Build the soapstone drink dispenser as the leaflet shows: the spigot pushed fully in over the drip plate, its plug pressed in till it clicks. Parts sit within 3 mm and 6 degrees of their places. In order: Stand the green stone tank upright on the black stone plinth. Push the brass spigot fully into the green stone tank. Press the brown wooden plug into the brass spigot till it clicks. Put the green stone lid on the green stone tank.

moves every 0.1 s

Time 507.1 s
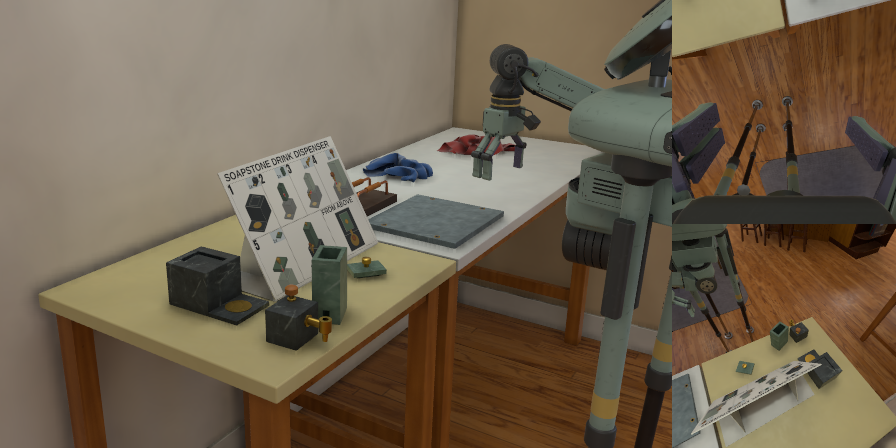C520 R594621661500600500573500568120e675601661

hold
B504502501
B515507504
B528514507
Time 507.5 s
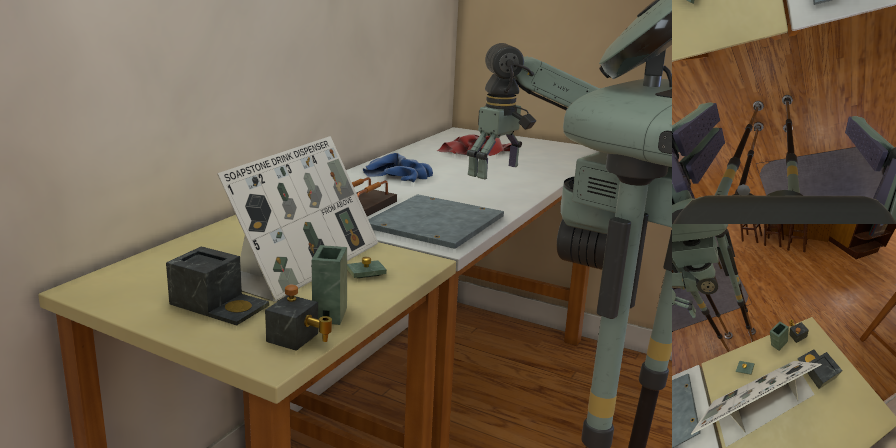C520 R590621662499600500573500569120e671601662

B540519510
B548523512
B550524512
B549524512
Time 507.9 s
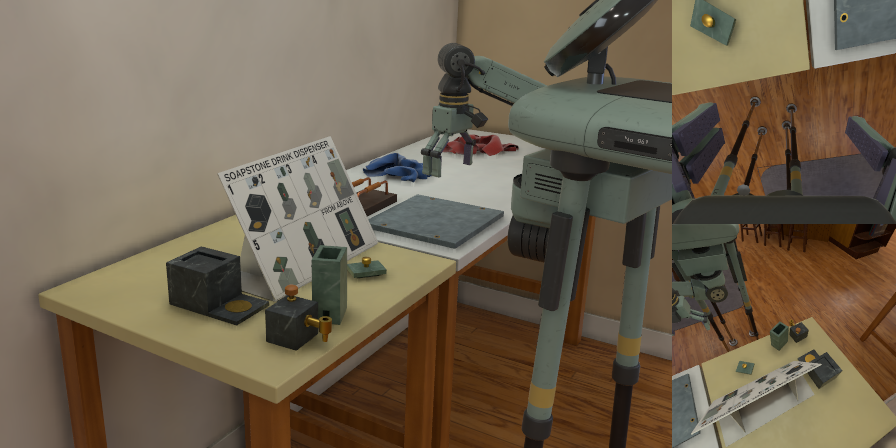C520 R563621668500600500570500571120e647601670

B543521511
B533516509
B519510505
hold
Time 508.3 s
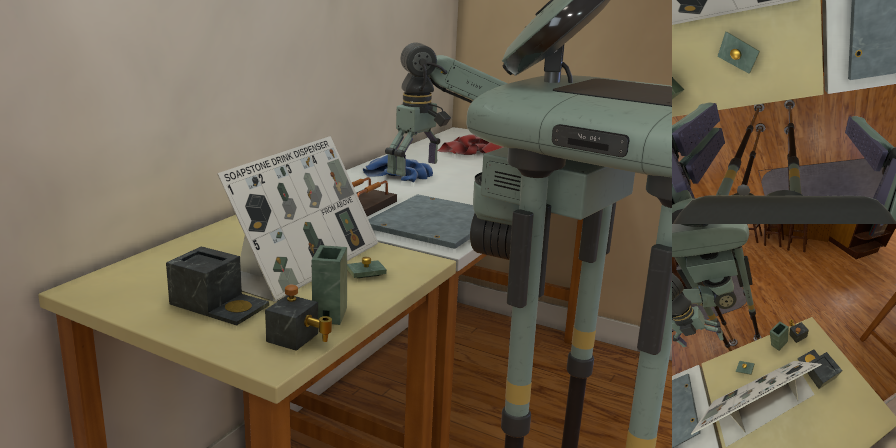C520 R547621670500600500569500573120e628601675

hold
hold
hold
hold
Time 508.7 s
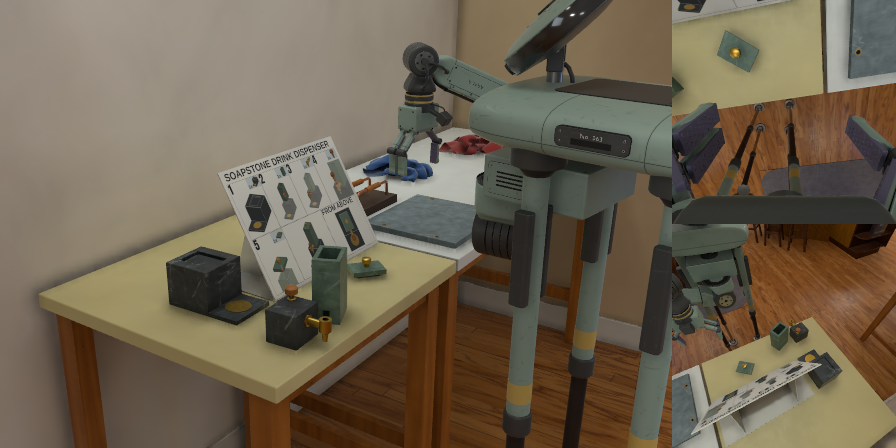C520 R548621670500600500569500573120e629601675

hold
R495500493500503500500e501488494
R488501484501507501500e499481491
R480502473502510502500e493479493
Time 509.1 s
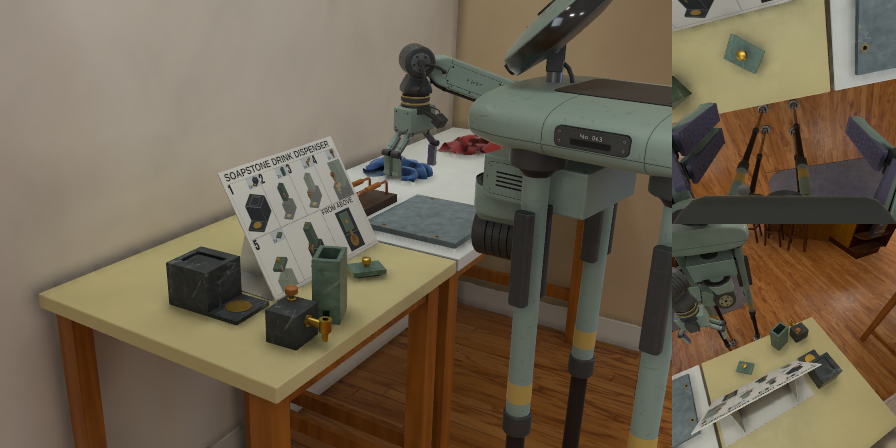C520 R545622665499600501574500567120e628597673

R474503466502513502500e483480499
R473504462502515502500e474486506
R472506460503517502464e470486506
R471507459503517502500e465484505
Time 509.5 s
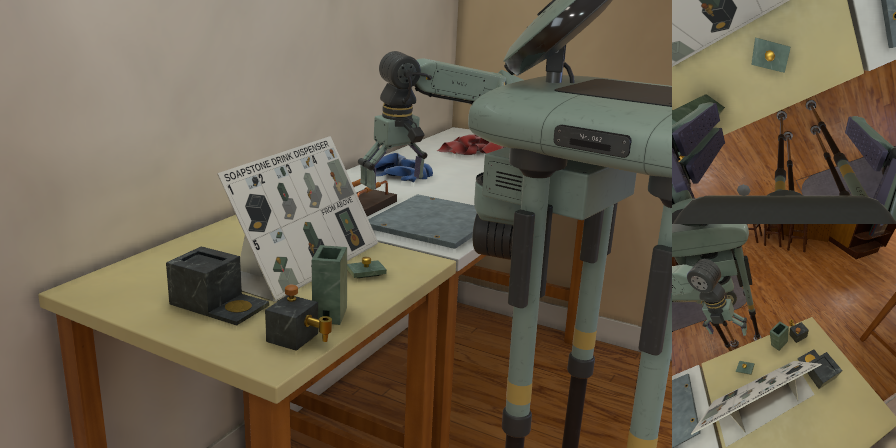C520 R534623650498600506586499551120e618589673

R471507460503516502500e457489509
R470508460503516502500e447495513
R470509461502516502500e442497510
R470510459502517502500e437497505
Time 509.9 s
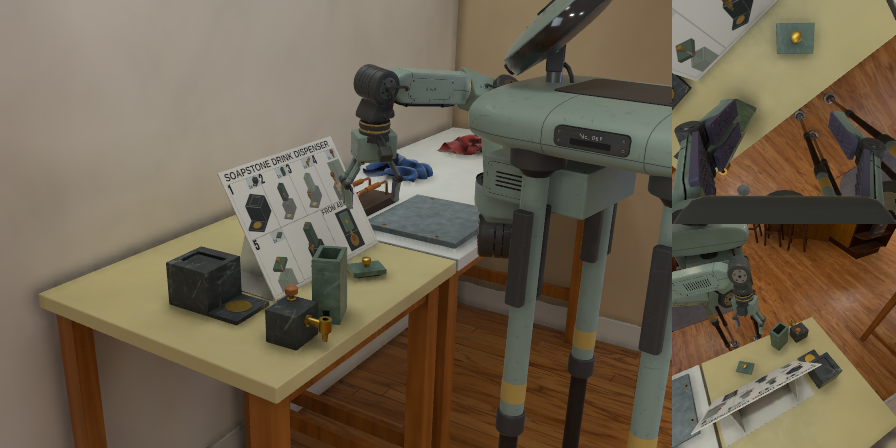C520 R521627633498599511596499528093e595584677

R470510459503516502500e433499500
R470511460503516501500e431501494
R470513461503516501500e430505490
R472515463503516501500e433511487
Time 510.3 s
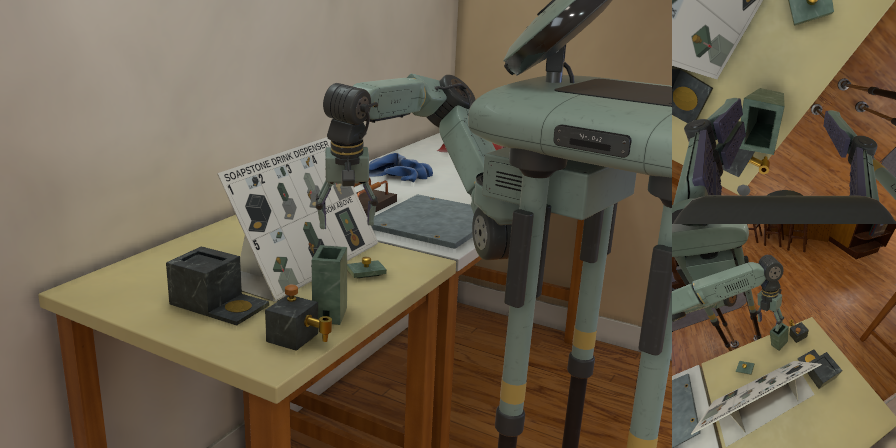C520 R508632615500599517600499503084e565584674

R476517467503515501500e438517486
R483517478502511501500e455518490
R489516487501508500500e474512494
R495510495
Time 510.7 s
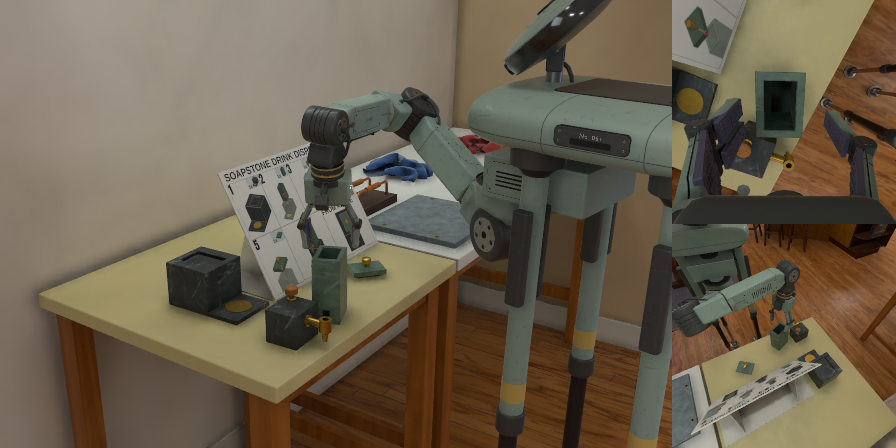C520 R500640604504598521599499484084e544590668

hold
R500500500500500501500
hold
hold
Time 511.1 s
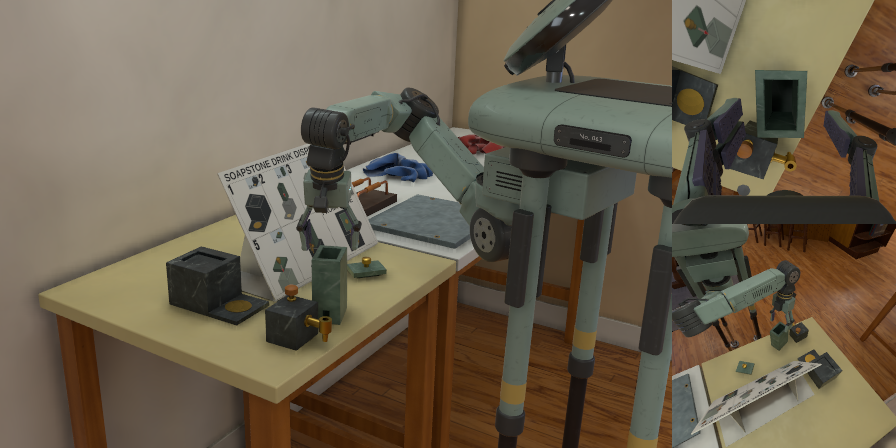C520 R500640604503598521599500483084e544590668

R499504501
R498509503
R499516505
R500521507499501500500
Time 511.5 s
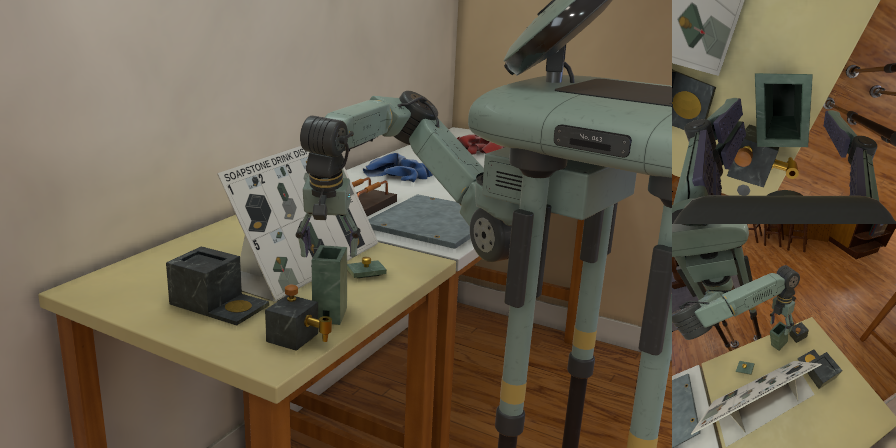C520 R500645605503598521599500483084e544592669

R500522506
R500520505
R500516503
R500512502
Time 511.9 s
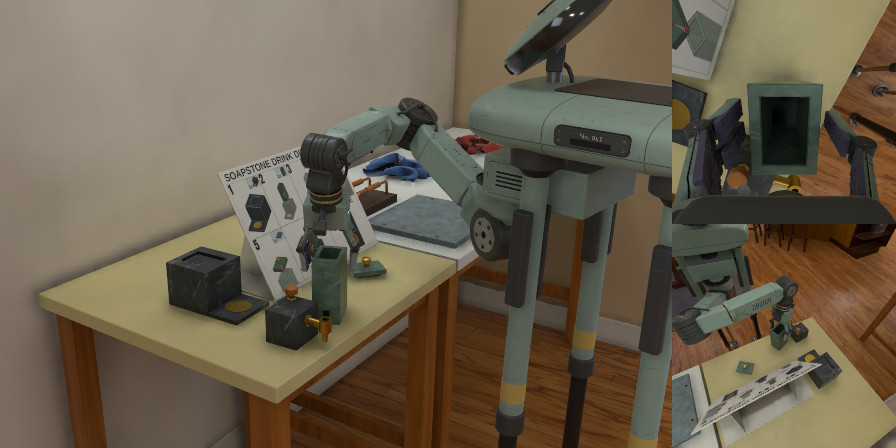C520 R500654607504598520599500483084e545596672

R500506501
hold
hold
R500499500500500500463
hold
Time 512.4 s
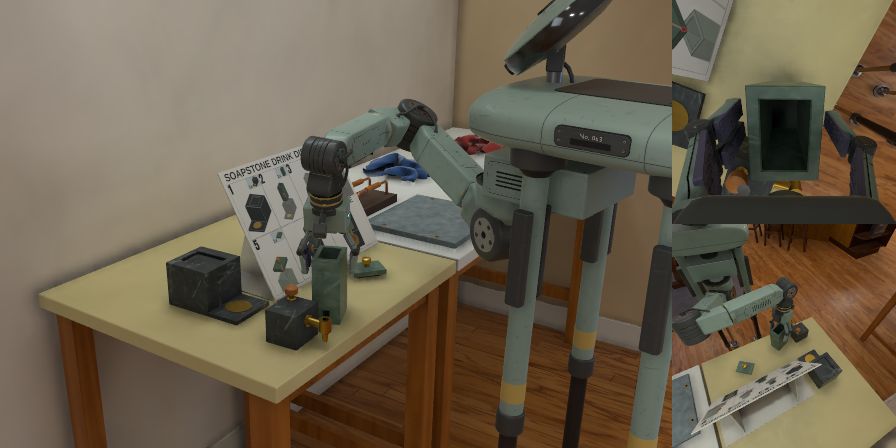C520 R500654607503598520598500483082e545597672

R500500500
hold
hold
hold
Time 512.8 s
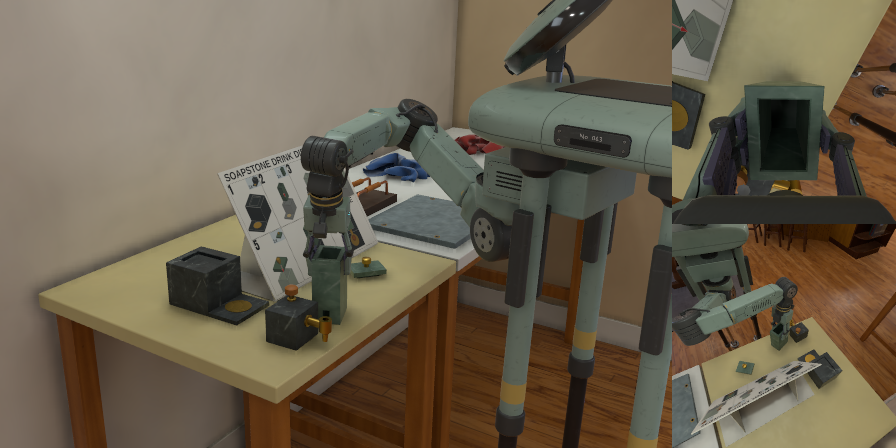C520 R500654607504598520598500483058e545597672

hold
hold
hold
hold
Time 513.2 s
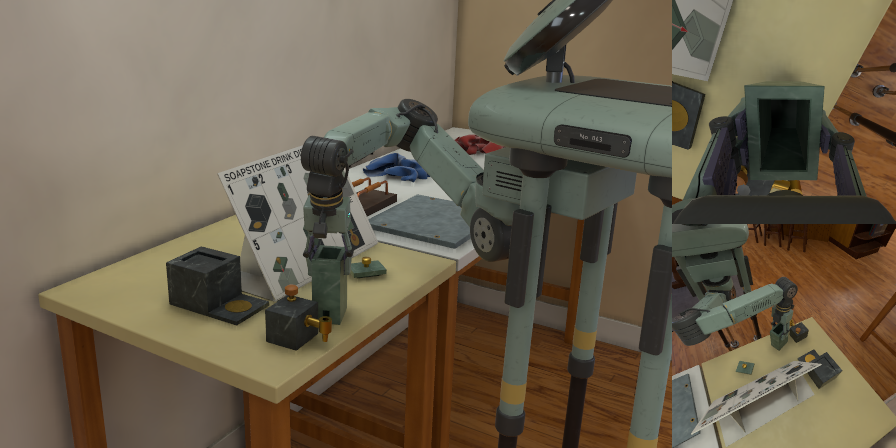C520 R500654607504598520598500483057e545597672

R499493501
R498486501
R499479501
R500478499
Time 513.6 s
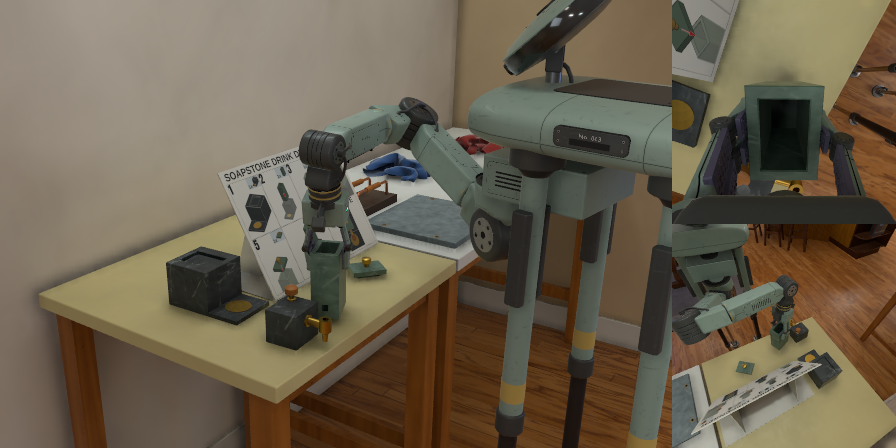C520 R499652608504598520598500483057e545595672

R500481499
hold
hold
hold
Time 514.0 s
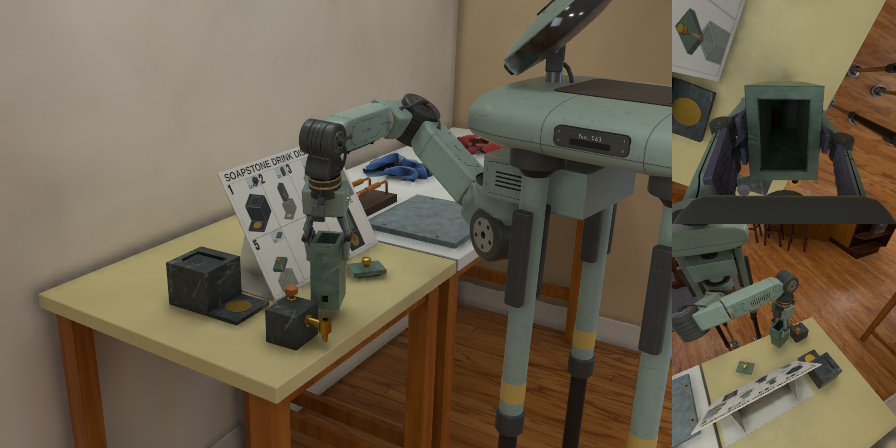C520 R499647608504598520598500483057e546594671

hold
hold
R501496499
hold
R501496499
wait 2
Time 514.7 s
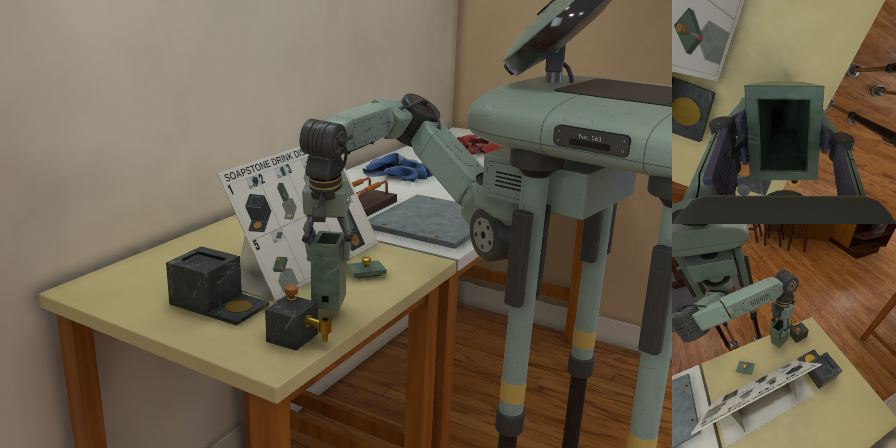C520 R499647607504598520598500483057e546594671

R500488499500497500500
R499478499500493500500
R496465498500489500500
R493457498500485500500
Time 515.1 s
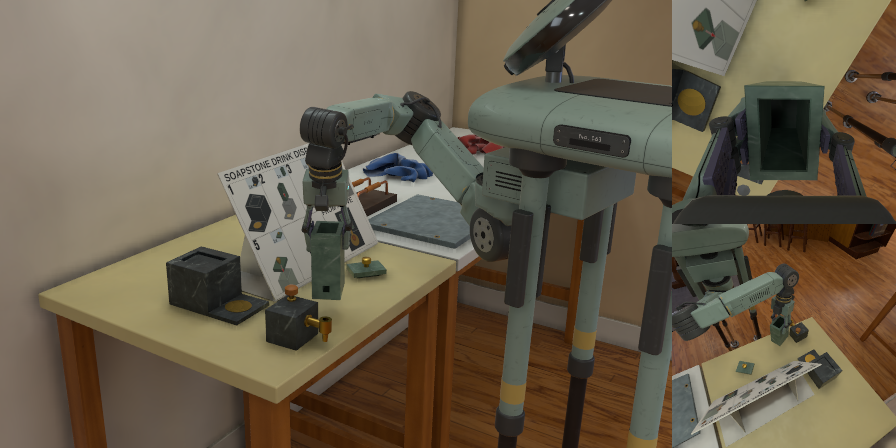C520 R499639607502598520600499493057e546592670

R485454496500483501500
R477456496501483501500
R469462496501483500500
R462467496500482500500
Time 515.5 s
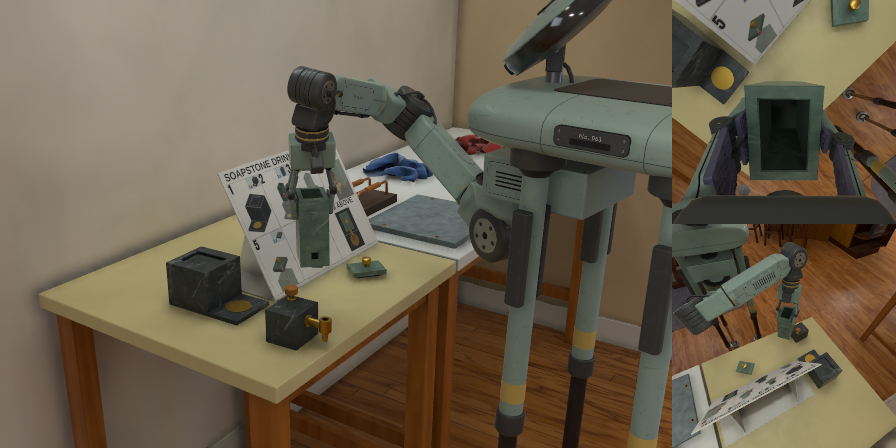C520 R489621605497598520598499519057e540588664

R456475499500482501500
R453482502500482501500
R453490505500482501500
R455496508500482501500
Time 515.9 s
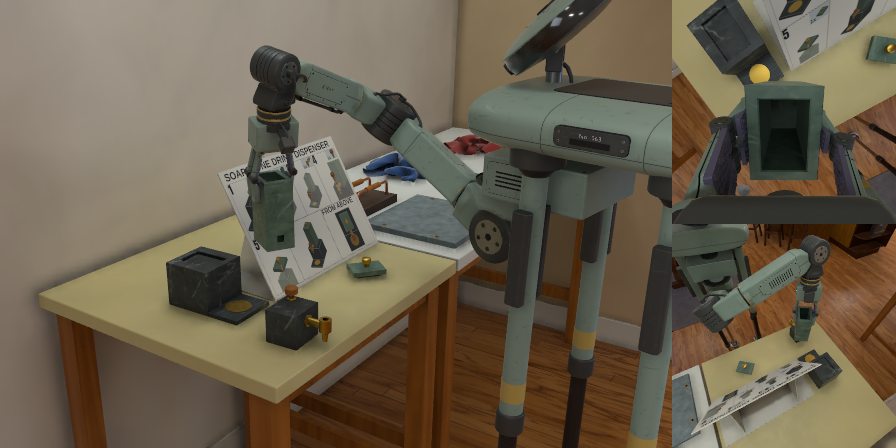C520 R469614606492598518589499545057e530590656

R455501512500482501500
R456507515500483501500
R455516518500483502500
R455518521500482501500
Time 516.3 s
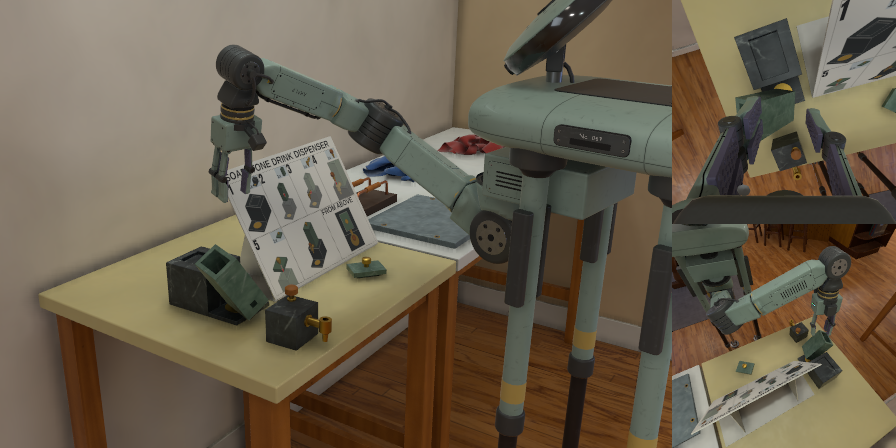C520 R449616612487598515574500567047e523594651

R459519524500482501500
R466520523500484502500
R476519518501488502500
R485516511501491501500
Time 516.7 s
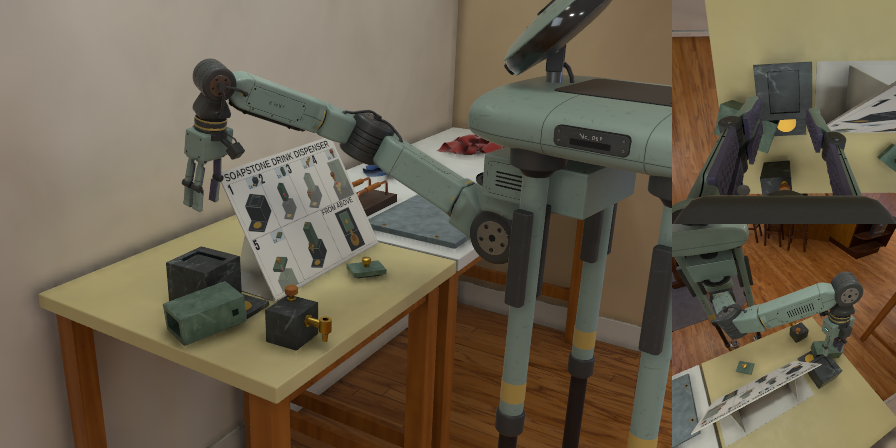C520 R434623621484598511556500583047e519599650

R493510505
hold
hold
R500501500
